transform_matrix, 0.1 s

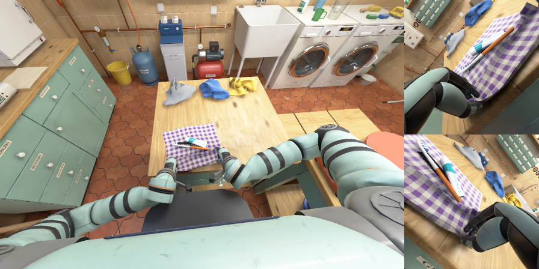R 317 -118 840, 11 0 -99, 99 0 11, 7, tips 13 30 104, 18 49 105, 4 50 105. L 293 89 841, 11 0 -99, -99 0 -11, 7, tips 12 -31 104, 18 -50 105, 3 -50 106. Base. Head -6 54. Camera 95 -7 1425, 53 -6 -85, -10 -100 1
right matrix: -0.001 0.994 0.107 0.317 1.000 0.000 0.001 -0.118 0.001 0.107 -0.994 0.840; gripper: 0.007; thumb: 0.013 0.030 0.104; index: 0.018 0.049 0.105; middle: 0.004 0.050 0.105
left matrix: 0.000 -0.994 0.109 0.293 -1.000 0.000 0.002 0.089 -0.002 -0.109 -0.994 0.841; gripper: 0.007; thumb: 0.012 -0.031 0.104; index: 0.018 -0.050 0.105; middle: 0.003 -0.050 0.106
base: 0.000 0.000 0.000
head: -0.100 0.949

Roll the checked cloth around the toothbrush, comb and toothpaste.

right matrix: 0.000 0.994 0.107 0.317 1.000 0.000 0.001 -0.118 0.001 0.107 -0.994 0.840; gripper: 0.011; thumb: 0.012 0.028 0.105; index: 0.018 0.051 0.105; middle: 0.004 0.051 0.106
left gripper: 0.012; thumb: 0.013 -0.028 0.105; index: 0.018 -0.051 0.105
